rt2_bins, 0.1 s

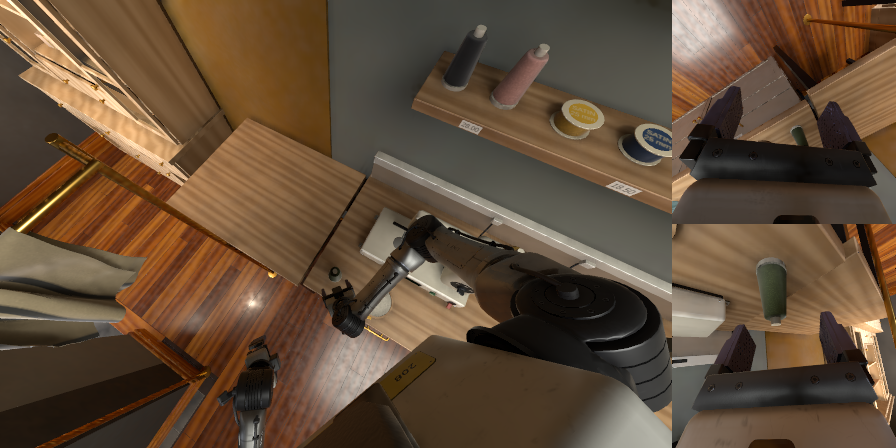R 265 -73 166, 58 -15 -80, 23 97 -2, 80. L 219 217 243, 27 5 -96, 94 -21 25, 94. Base. Head -34 69. Camera 206 -31 1012, 30 -20 -93, -56 -83 0

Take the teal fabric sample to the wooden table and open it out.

0 121 138 130 129 136 131 37 128 128 128 128 128 128 0 128 128 128 128 128
